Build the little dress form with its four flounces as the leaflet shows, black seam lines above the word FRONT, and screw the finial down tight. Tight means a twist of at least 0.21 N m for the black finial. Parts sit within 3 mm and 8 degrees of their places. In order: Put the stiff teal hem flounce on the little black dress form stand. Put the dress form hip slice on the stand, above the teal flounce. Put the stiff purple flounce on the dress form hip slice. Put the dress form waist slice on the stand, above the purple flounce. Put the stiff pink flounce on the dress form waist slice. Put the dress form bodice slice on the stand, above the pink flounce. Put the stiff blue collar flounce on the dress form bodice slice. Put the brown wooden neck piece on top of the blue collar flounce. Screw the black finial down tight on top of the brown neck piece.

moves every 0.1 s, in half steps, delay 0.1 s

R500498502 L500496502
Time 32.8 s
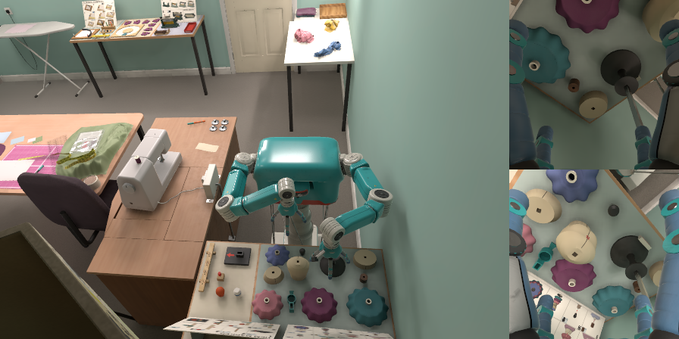C544 R503816487500600500599500488126t500427623i572500623m500572623r428500623e439794492 L541816434500600500401500512126t500573623i573500623m500427623r427500623e596782477

R500492502 L500492502
R500482502e500484502 L500482502e500486502
R500468502e498468504 L500468504e500470504
R502456504e500458504 L500454504e498460504
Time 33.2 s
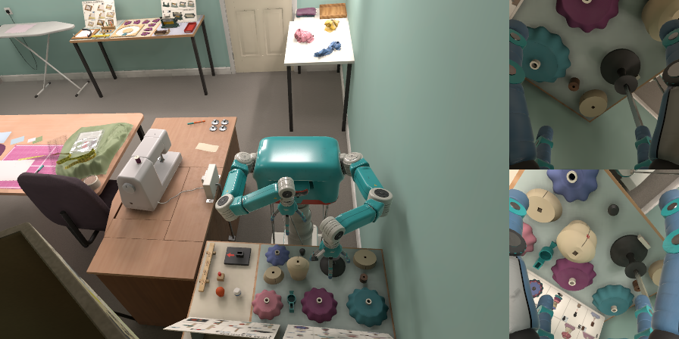C544 R503813487500600500599500488126t500427623i572500623m500572623r428500623e439792493 L541814433500600500401500512126t500573623i573500623m500427623r427500623e596781477

R500446504e502452504 L502446502e496454504
R500446502e500450504 L500446500e498450504
R500452502e498452504 L500450502e498452504
R500454502e500454504 L500452502e498454504
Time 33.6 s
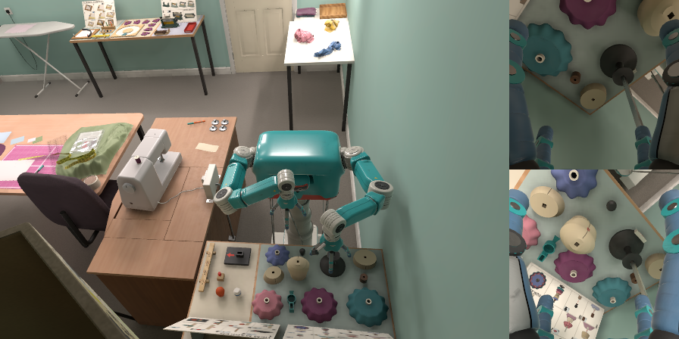C544 R503803487500600500599500488126t500427623i572500623m500572623r428500623e439782494 L541803434500600500401500512126t500573623i573500623m500427623r427500623e595771478

R500454502e500456504 L500454502e500456504
R500454502e500456504 L500454502e500456502
R500454502e500454502 L500454502e500456502
R500452502e500454502 L500452502e500456502
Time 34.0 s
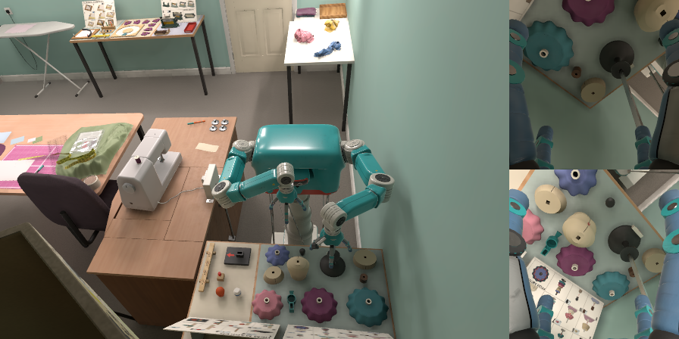C544 R503793487500600500599500488126t500427623i572500623m500572623r428500623e439772494 L541793434500600500401500512126t500573623i573500623m500427623r427500623e595761478

R500452502e500454502 L500452502e500454502
R502454502e500454502 L500454502e500454502
R502462502e498460502 L500462502e502460500
R500474502e498474500 L502476502e504472500
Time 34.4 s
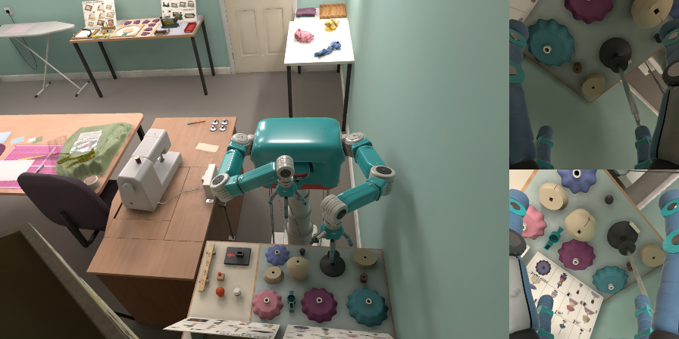C544 R504784487500600500599500488126t500427623i572500623m500572623r428500623e439762495 L541784434500600500401500512126t500573623i573500623m500427623r427500623e594751479

hold
hold
L500494502
hold
